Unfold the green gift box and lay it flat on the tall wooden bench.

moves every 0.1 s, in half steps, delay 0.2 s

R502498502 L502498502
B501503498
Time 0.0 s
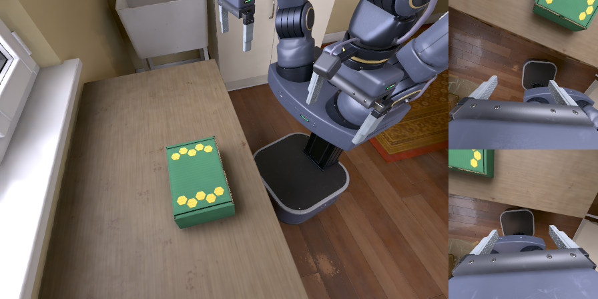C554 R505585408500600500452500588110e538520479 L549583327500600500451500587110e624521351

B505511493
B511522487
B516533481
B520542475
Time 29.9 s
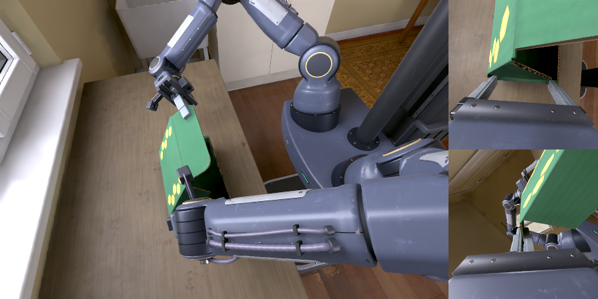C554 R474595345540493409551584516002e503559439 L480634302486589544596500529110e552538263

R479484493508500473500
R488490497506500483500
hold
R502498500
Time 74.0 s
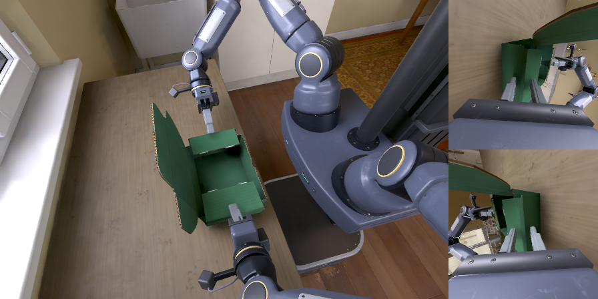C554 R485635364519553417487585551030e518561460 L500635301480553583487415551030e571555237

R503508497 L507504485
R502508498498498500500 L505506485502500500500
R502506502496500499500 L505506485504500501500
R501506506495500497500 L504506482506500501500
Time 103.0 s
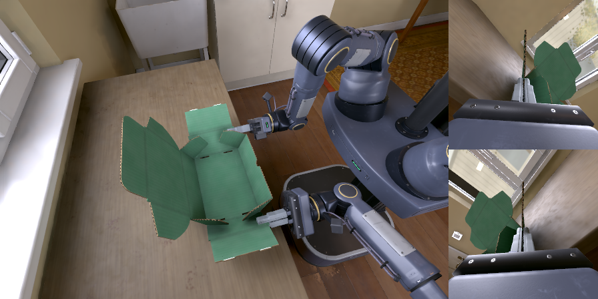C554 R496642371403500477485575565002e547567365 L514642296403500476484426565002e602626240

R500500508469500493500 L503500495531500507500
R501500506467500493500 L503498497531500507500e528528502
R501498506467500493500 L503498497531500509500
R501496504468498495500e487498522 L502496498531500509500
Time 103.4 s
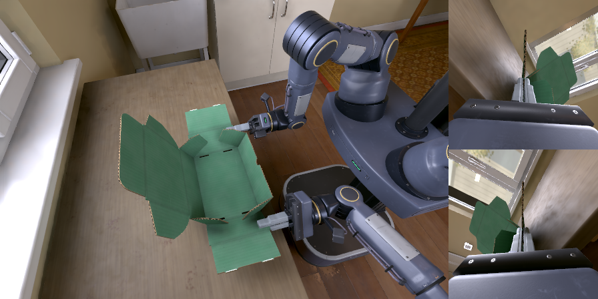C554 R496642373403500477489587547002e543566371 L515642294403500476488413547002e607631240

R501496504468500495500 L502496498531500509500
R502496502469500493500 L504496501531500507500
R502496502467498493500 L504494501533500507500
R502494502467500493500 L502494502531500507500
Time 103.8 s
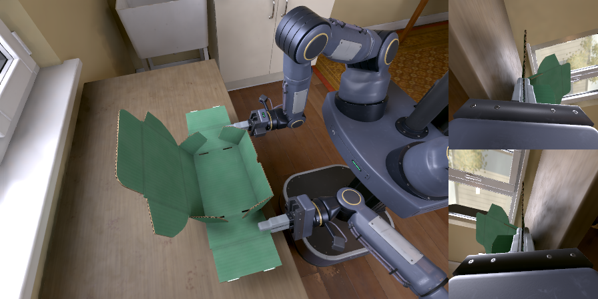C554 R496642374403500477494596526002e540565377 L515642293403500476493404526002e612636240

R502492500469500493500 L502492502531500509500
R502492498469500493500 L502490502531500509500
R502492498469500493500e494496519 L501488504531500509500
R502492498469500493500 L501488506531500509500
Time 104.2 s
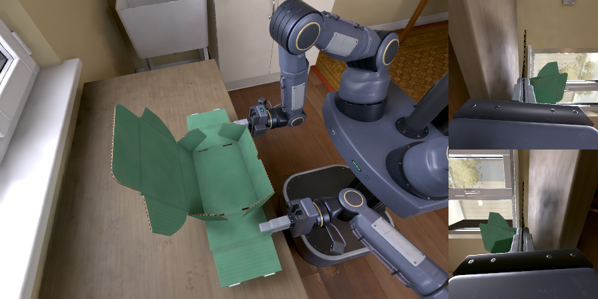C554 R495641375403500477500600504002e538564383 L515641292403500476499400503002e616641242

R503488497469498493500 L501488506531500507500
R503488497469500493500 L500486508531500507500e496514507
R503486495468500495500 L500486508529500509500e489502502
R503484495470498495500 L500484508529500509500
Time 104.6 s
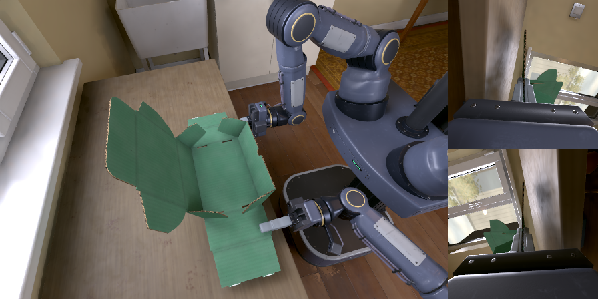C554 R495639375403501477505598480002e537562388 L515639292403501476504402480002e618644244

R504484493471498493500 L500482510529500509500e489500504
R504486493477498495500 L500484508523500505500e484490498
R503490495482500496500 L500488508518500504500e484490496
R503494497490500498500
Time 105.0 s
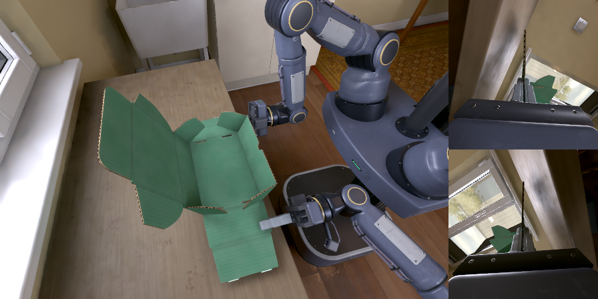C554 R496636374403500477510591459002e536559394 L515636293403500476510409459002e616644244

hold
hold
hold
R502504500508498502500 L501502504494500501500
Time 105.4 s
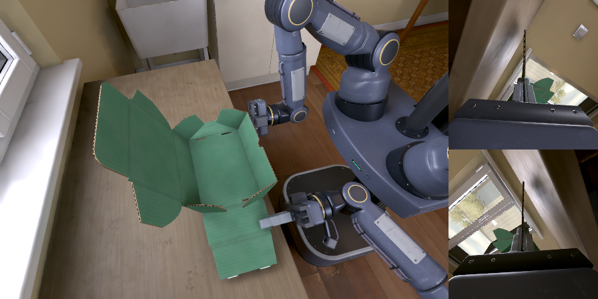C554 R496635373403501477511588454002e537559395 L515635294403501476511412454002e615643244

R502510500516498504500 L502508502486500499500
R502516500521500505500 L502514500479500495500
R502520502527500506500 L504520501471500493500
R502520502531500509500 L504522501469500493500
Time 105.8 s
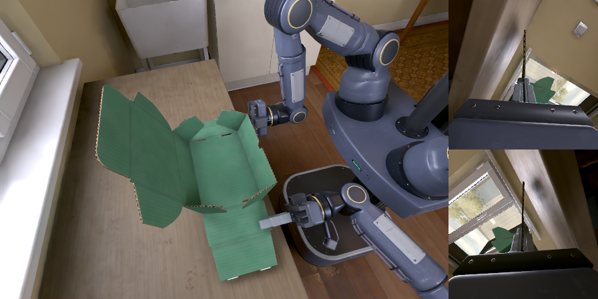C554 R496637374403501477509592462002e536561392 L515637293403501476509408462002e615642243

R502522502533500509500e500524463 L502522502467502493500
R502522502531500507500 L501522504467502493500
R502522500529500507500 L501520504469500493500
R502518498525500506500 L503516505475500494500
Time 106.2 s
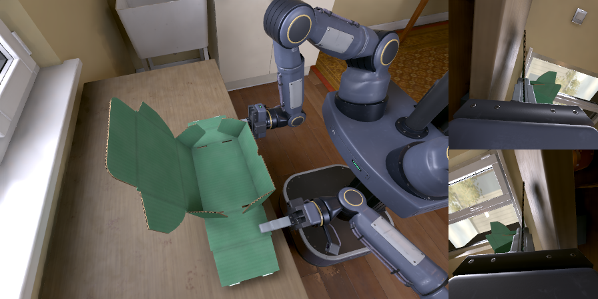C554 R495642375403500477504599484002e536566386 L515642292403500476504401484002e613638241

R502512498520500504500 L501512504482500496500
R502506498 L501504506490500498500
hold
hold
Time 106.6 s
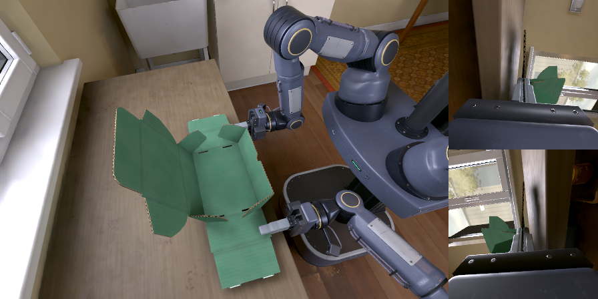C554 R495645375403500477501600498002e536569383 L515645292403501476500400497002e612636240

hold
B496500500
B484500500
B473500500
B470500500
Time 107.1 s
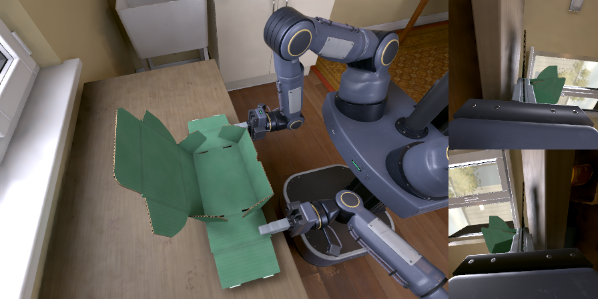C554 R496646375403501477501600498002e538569383 L516645292403501476500400497002e615636241

L503498507 B479500500
hold
hold
hold
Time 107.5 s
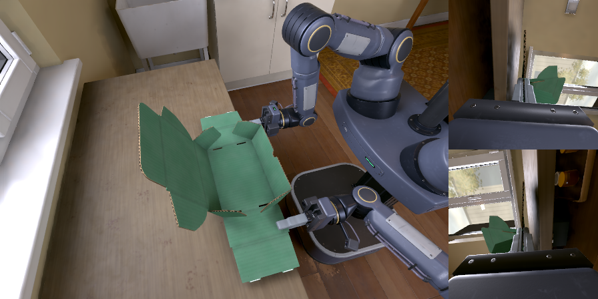C554 R508645378403500477501600498002e547569385 L528645295403500475500400498002e623636243

hold
hold
R516498502 L514498509
R526500504 L524498512
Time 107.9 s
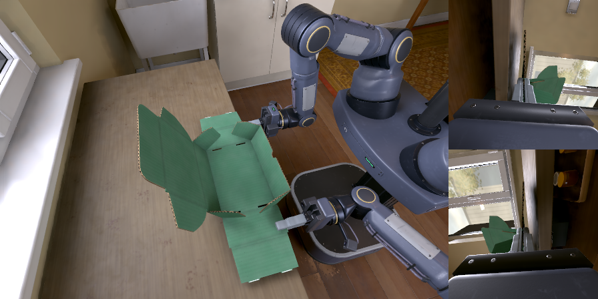C554 R506645378403501477501600498002e547569385 L526645295403501476500400498002e623636243

R530502503 L528500512
R528504502 L526504512
R524508501 L522506511
R518512500 L516510510
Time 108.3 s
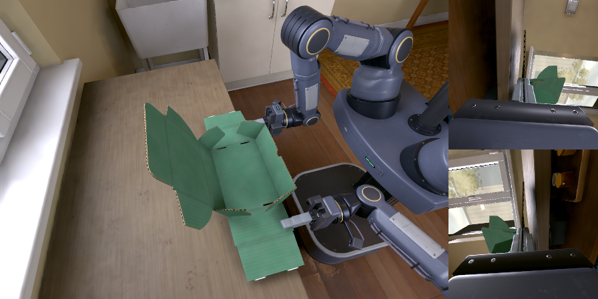C554 R511646379403501477501600498002e546571385 L531646296403501475500400498002e626637243

R513516499 L510514508
R508516500 L506516508
R504516499 L505516507
R502514498500498502522 L503514507500500502522
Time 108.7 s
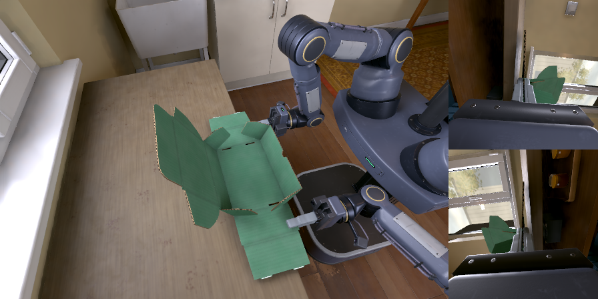C554 R514649380403501477501600498002e544576384 L534648297403501476500400498002e627638243

R502508498 L501508506
R503502497502500500500 L501502506
L502500502498500500500
R502500502500500500500
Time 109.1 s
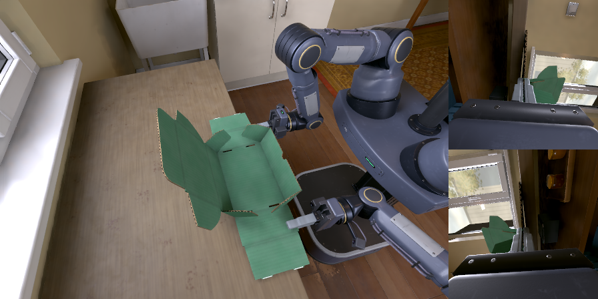C554 R514651379403500477501600498002e544579383 L534651298403500476501400498015e627640244

hold
hold
hold
hold
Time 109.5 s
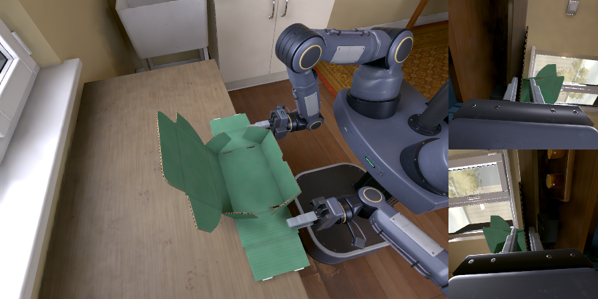C554 R514651379403500477501600498024e544579383 L534651298403500476500400498024e627640244

hold
L500496500
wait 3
R514498503501500494505 L513500505501500494505
R527498506503500488509 L525500508503500486509
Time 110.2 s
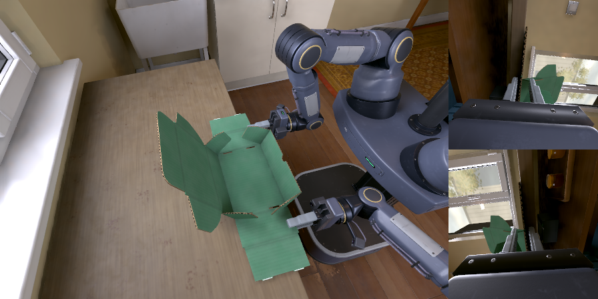C554 R514651379403500477501600498024e544579383 L534651297403500476500400498024e627640244

R531498507504500484500e509476498 L529496507504500484500
R525498506504500484513 L523496505503500486505
R517494506503500486500 L520496504503500486500
R513494505505498487500 L515496505504502484500
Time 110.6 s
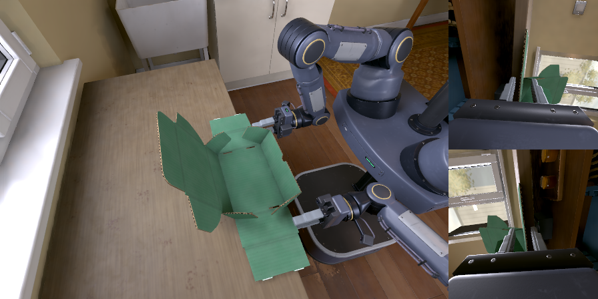C554 R520651380403511477511599501037e545574383 L539651298404511476490401496037e629637243

R512492503510490490500 L511492507495510485500
R508490502518482494500 L507490504487518487500
R503488505522478495500 L506488499482522488500
R503486507522478495503 L507486497482522488497
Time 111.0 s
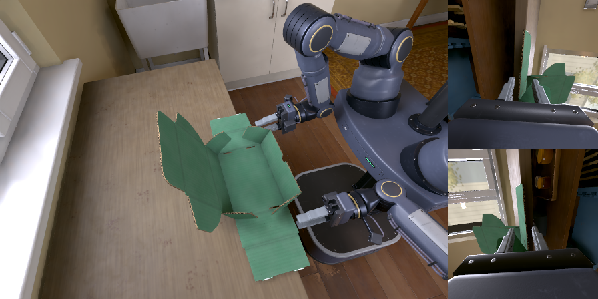C554 R522650381406520472518598510037e548567384 L541650299404520482479402500037e629629239

R504484509521478497500 L506482499483522486507e513412478
R502482509521478497497 L505480497483522486500
R502482509522478495500 L507480497482522488500
R504482509522478495493e534450504 L506482499482522488500
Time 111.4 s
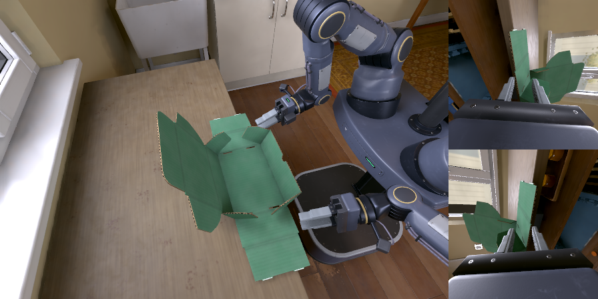C554 R522646382413529460518594529040e553557385 L542646298404529495471406517034e632610234

R505482507521478497500 L506480499483522486500
R504480501521478497500 L504480499483524486500
R504480499522478495500 L502478502481524485500
R500478498522476495500 L500480502481524485503
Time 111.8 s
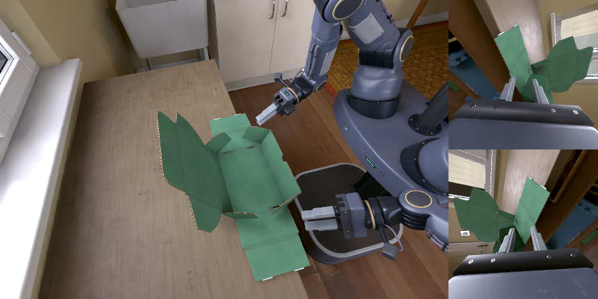C554 R523643383421539452514587547033e561546387 L543642298408539507466413535034e635586234

R495476497524476495500 L497478505481524485500
R493476494524476495500e559452509 L493476505483524486496
R491474494521476497500 L489472504483524486500
R489474493521478497500 L487474503481524485500
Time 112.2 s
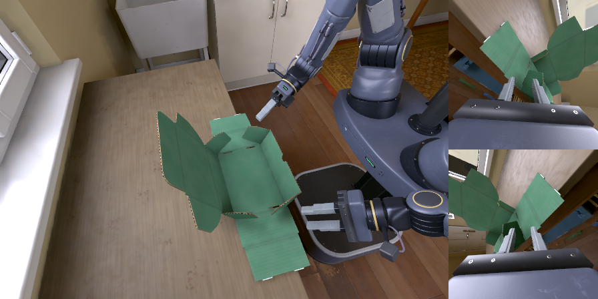C554 R522638382432550446507577563033e573535390 L542638298415550516465423553037e635563242

R485474493524478495500 L483474502480524487506
R483476492524476495500 L481474502482522488500
R483478494522478495500e530482511 L479478501483522486500
R480482496522478495500 L479480501481524485500
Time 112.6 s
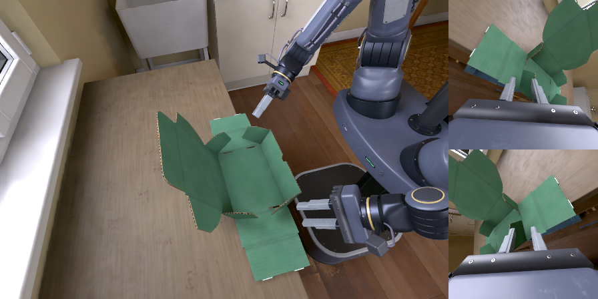C554 R519632380444562445496565576033e583527394 L538633298424561523468435569033e633545255

R481484492523476497500 L480484499481524485500
R481488492523476497500 L478486499481524485500
R481492492521478497500 L478490499483522486500
R479496491519480496500 L479494501484520488500
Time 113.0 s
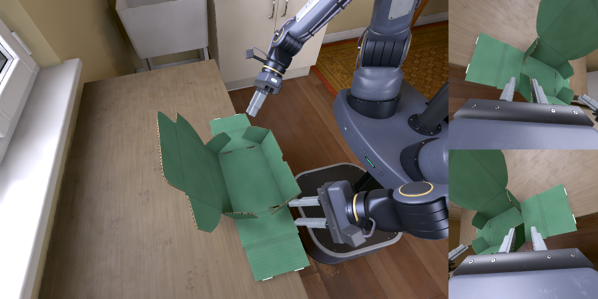C554 R514629378455572447484551584033e587526394 L533629298436572526476449582033e626534268

R478496487519480496500 L477496501484520488500
R477496485519480496500 L473496502484520488500
R475496482519480496500 L469496501482518488500
R475498482519480496500 L467496503482518488500
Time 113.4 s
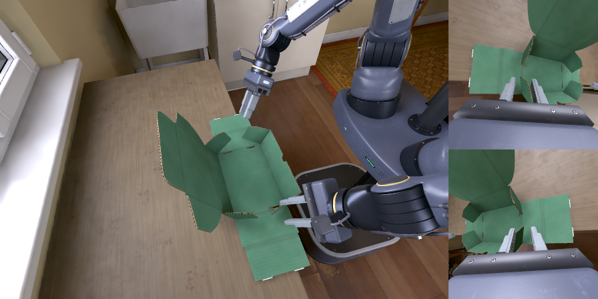C554 R509628375465581453472539588033e585528387 L528628298447581526485460591033e619531275

R473498482519480496500 L464496504484520488500
R470498479519480496500 L460496503484520488500
R466498478519480496500 L460498503484520488500
R466496478519480496500 L460500505484520488500
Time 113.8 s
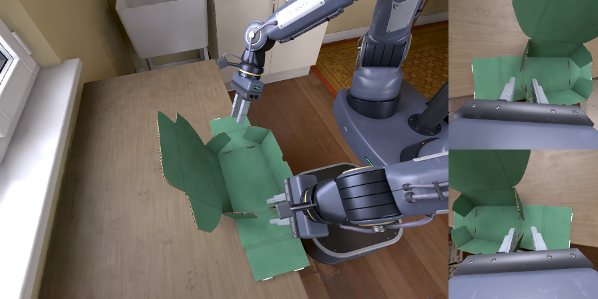C554 R503628371474588461460527587033e582534379 L519628299459588523495473596033e609533279

R466498478517482498500 L460500505484520488500
R466500478517482498500 L460498505486518491500
R478502487511488498500 L475498503491510494500
hold
